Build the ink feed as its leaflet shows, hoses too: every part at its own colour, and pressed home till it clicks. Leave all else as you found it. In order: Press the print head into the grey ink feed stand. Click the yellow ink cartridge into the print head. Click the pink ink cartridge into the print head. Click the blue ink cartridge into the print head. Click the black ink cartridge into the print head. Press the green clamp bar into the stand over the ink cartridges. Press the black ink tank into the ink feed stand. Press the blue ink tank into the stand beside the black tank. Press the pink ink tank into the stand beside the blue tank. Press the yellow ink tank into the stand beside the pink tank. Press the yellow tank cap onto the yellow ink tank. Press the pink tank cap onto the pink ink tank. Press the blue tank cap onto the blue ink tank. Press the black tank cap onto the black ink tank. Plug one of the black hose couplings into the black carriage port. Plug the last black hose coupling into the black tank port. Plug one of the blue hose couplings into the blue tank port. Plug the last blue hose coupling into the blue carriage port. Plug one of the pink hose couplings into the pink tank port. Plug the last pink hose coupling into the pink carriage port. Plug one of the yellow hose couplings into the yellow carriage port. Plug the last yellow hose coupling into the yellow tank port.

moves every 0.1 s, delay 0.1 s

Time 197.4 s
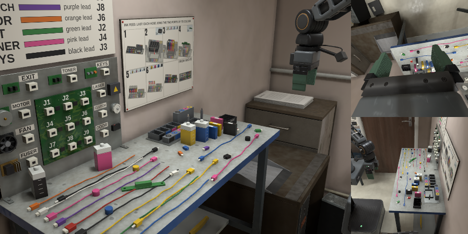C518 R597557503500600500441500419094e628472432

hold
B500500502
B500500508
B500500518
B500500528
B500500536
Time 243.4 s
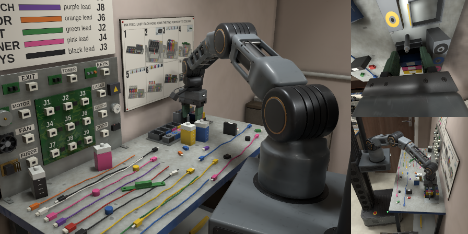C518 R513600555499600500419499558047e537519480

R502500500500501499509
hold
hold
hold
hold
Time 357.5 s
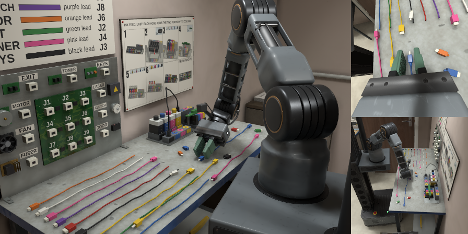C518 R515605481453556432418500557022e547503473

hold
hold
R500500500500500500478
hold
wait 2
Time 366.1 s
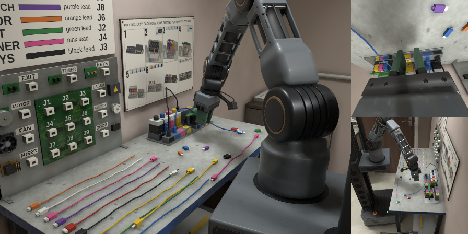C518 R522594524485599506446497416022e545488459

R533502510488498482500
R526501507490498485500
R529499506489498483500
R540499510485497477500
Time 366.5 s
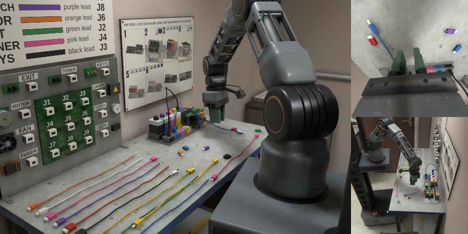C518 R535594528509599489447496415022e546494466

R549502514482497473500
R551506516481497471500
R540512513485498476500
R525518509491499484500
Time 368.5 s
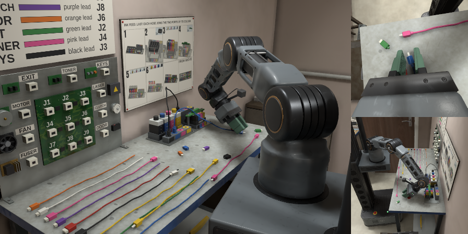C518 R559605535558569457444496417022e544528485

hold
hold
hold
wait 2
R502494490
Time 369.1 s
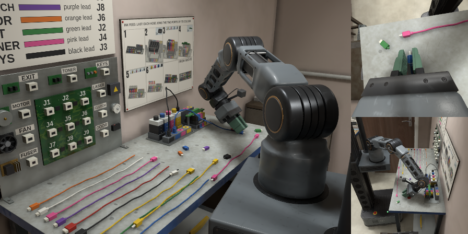C518 R559605535558569457444496417016e544528485

R503490479
R504494474
R503502476
R502505486
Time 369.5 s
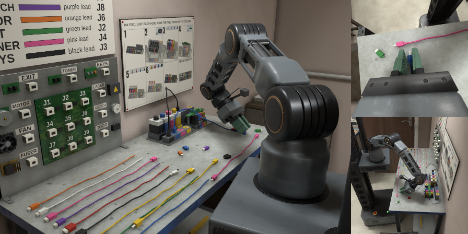C518 R560603527558569457444496417016e544519482

R500504495
hold
R500501500
hold
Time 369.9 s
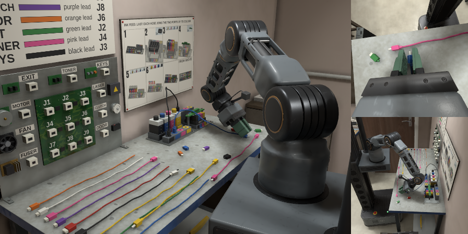C518 R560605524558569457444496417016e544517481

hold
R500500500500500500514
R500500500500500500510
hold
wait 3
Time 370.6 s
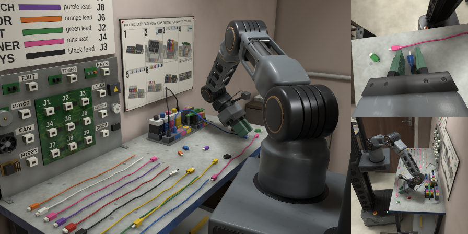C518 R560605524558569457444496417026e544517481

R499499500
R499491500
R500484501
R501487501
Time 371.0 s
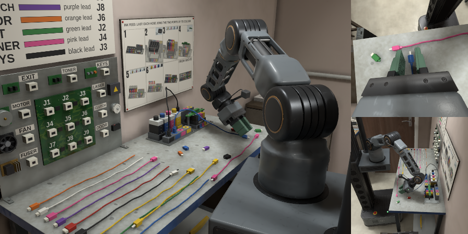C518 R560602524558569457444496417026e544517481

R501494500
R500498500
hold
hold
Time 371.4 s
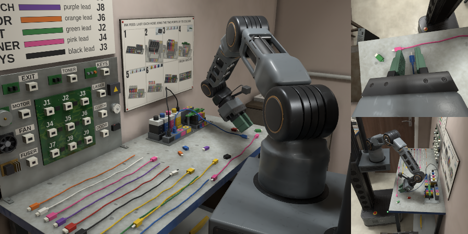C518 R560600525558569457444496417026e545514480

hold
hold
hold
hold
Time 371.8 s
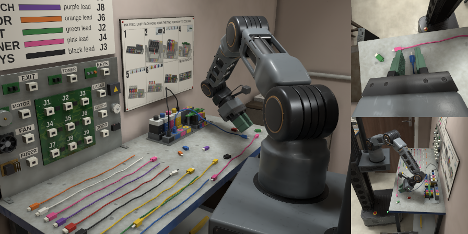C518 R560600525558569457444496417026e545514480

hold
hold
hold
hold
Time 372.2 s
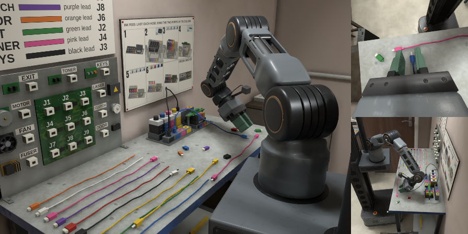C518 R560600525558569457444496417026e545514480

hold
hold
hold
hold
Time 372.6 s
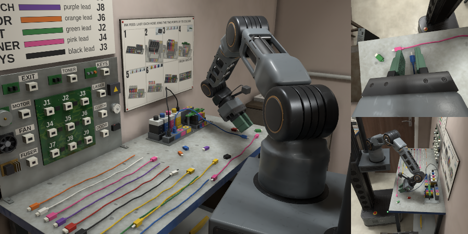C518 R560600525558569457444496417026e545514480

hold
hold
hold
R502495501501492501500
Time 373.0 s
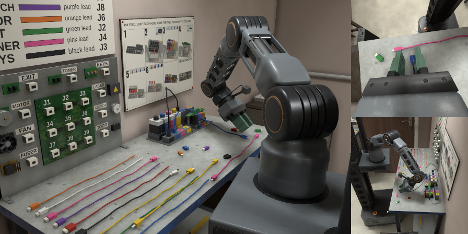C518 R560600525558569457444496417026e545514480

R503490501502483502500
R504489502503475504500
R505493503503470505500
R503496503502473504500
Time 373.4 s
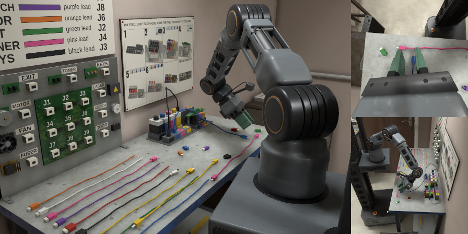C518 R562597525565573476468497405026e544507475

R501497502501479503500
R501498502501480504500
R502499502501478505500
R502500501501473505500
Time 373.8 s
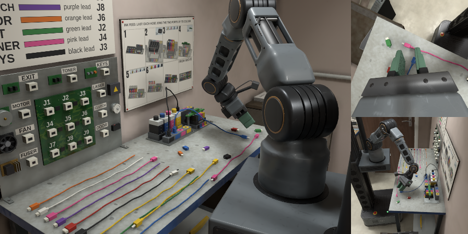C518 R562596526564577500502498400026e544498469

R501502501500471505500
R499508500500478504500
R497513499500487503500
R496512499
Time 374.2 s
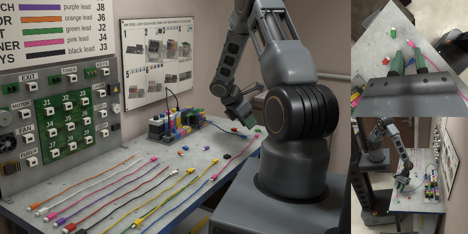C518 R563598527556580521536500407026e547492464

R498506500
R499502500500500500500
hold
hold
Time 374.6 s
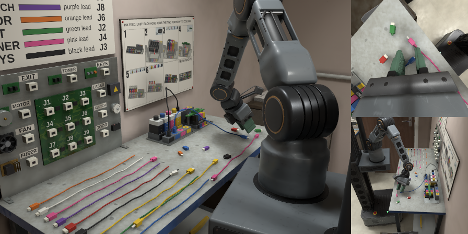C518 R562600526554581523539500408026e546493464

hold
R501495500501508499500
R501491499501517498500
R500490497501526496500
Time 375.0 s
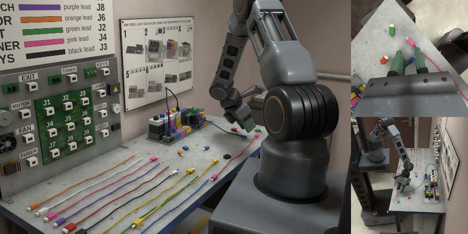C518 R562599526557580519532500405026e546493465

R500492494500533495500
R499494494500538494500
R499497494499539494500
R498499494498537495500
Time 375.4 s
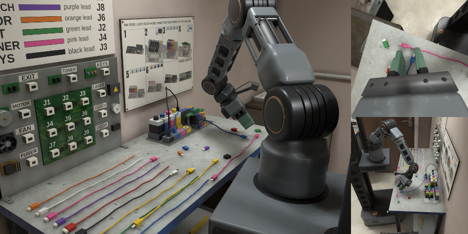C518 R562596524565576489483500401026e544498469

R497501494498532496500
R496507496498522497500
R496512499499513498500
R498511500
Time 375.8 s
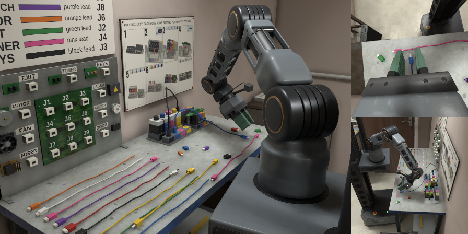C518 R560598522558572462446499416026e545508476

R500506500
R501502500500500500500
hold
hold
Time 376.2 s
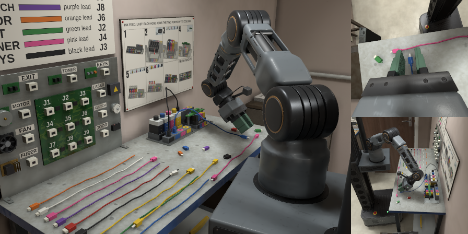C518 R560600522558571460443500418026e545511478

hold
R499502502495499499496
R498504504489498497500
R498506505486497496500
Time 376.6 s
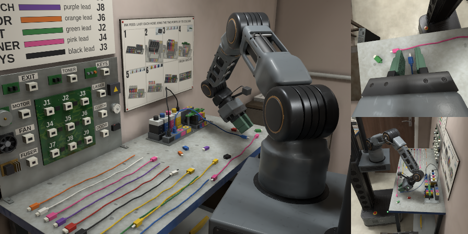C518 R560600523559569457444496417026e544512479

R499506504487497495506
R500510502491498496500
R499513501
R499509500
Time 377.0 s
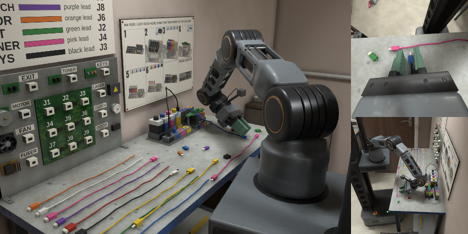C518 R559604524564558449446486417022e542524483

hold
hold
hold
hold
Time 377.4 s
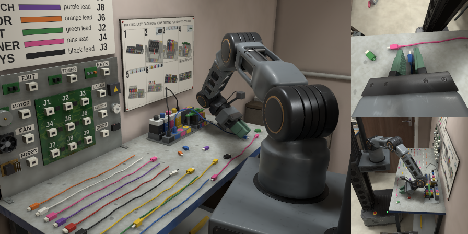C518 R559605524564558449446486417022e542526484

hold
R500500500500500500478
hold
hold
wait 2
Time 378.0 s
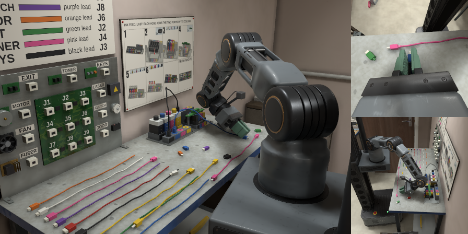C518 R559605524564558449446486417011e542526484

hold
R500493499
R501482498
R498468499501500503500
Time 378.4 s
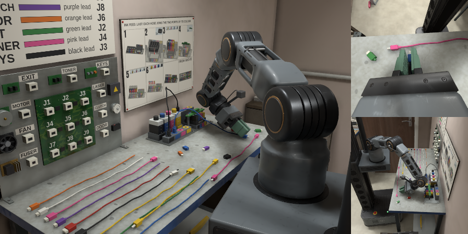C518 R559603524564558449446486417011e542525483

R492456503504501508500
R481455512508501515500
R469464523514502524500
R458477531519503530500
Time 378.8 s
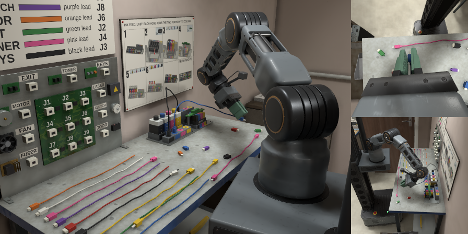C518 R554587527553571454448485416011e543512478

R453491533521503533500
R449499534523504534500
R447501537525505534500
R446500538526506533500
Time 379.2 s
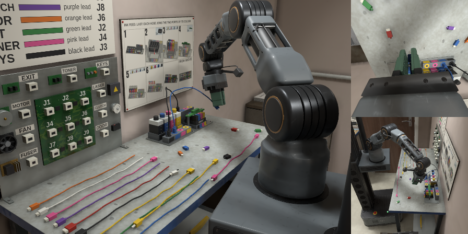C518 R533583541511597480450488414011e545505474

R446499539527507532500
R450501536526508530500
R456505532524507527500
R469511523518506520500
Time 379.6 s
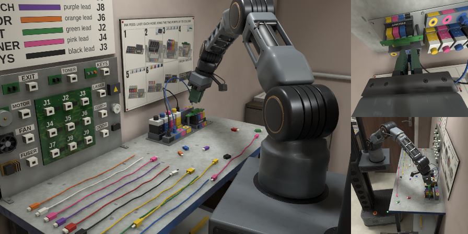C518 R512583557468593518445497416011e545502472

R483517514511504512500
R493517507506503506500
R497512502
hold
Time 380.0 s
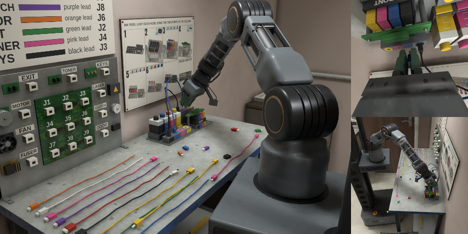C518 R505588563455583533441500419011e544505474

hold
R500501500
hold
hold
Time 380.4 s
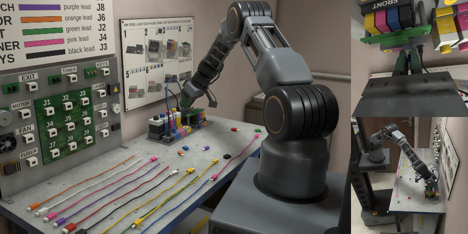C518 R505589562455583533441500419011e544505474

hold
R500502501
R499503503
R499503502
hold
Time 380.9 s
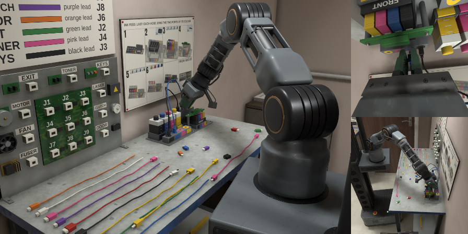C518 R505590563455583533441500419011e544506475

hold
hold
R500501501
R500503502500500501500
R500506502
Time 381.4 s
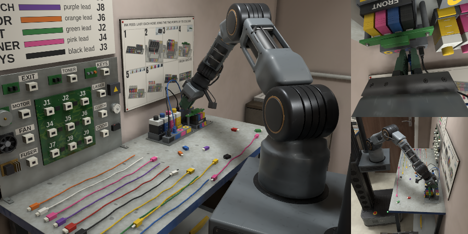C518 R504590563455583533441500419011e544506475

R500508501
R500511501
R500514501
R500513501500500499500
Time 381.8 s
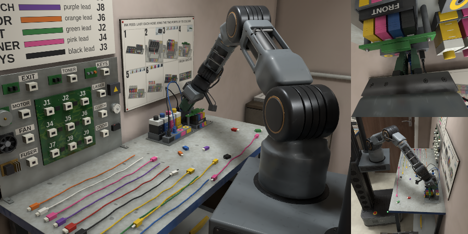C518 R504593563454582533441500419011e544508476

hold
R500505502
R500502502
hold
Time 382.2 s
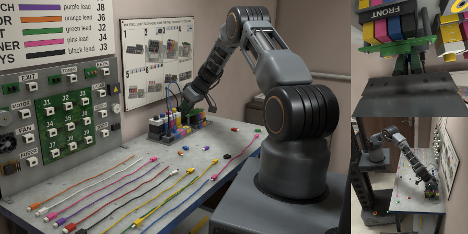C518 R504594563454582533441500419011e544508476

hold
R500502502500500500514
R500502502500500500506
hold
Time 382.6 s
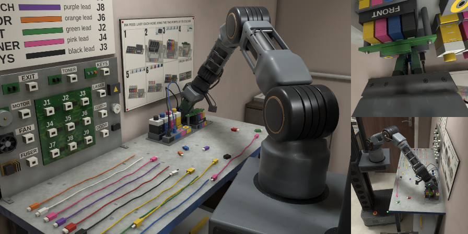C518 R504594563454582533442500419011e544509476

hold
hold
R500499499
hold
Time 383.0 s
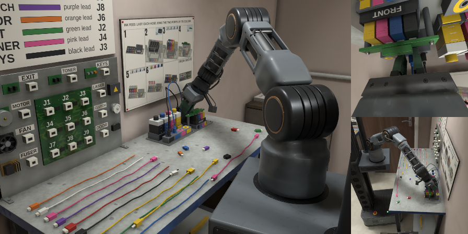C518 R505594564454582533441500419017e544509477

hold
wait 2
R506489496
R512479491500501499500
R515473485499502498500
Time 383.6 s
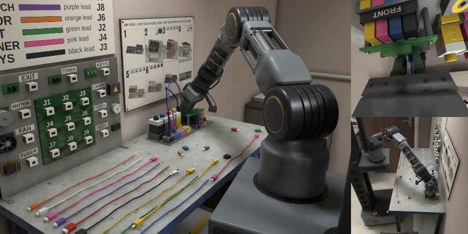C518 R505593563454583533441500419017e544507476

R513478477496505496500
R513486464492511491500
R514495451487518486500
R514501441482522484500
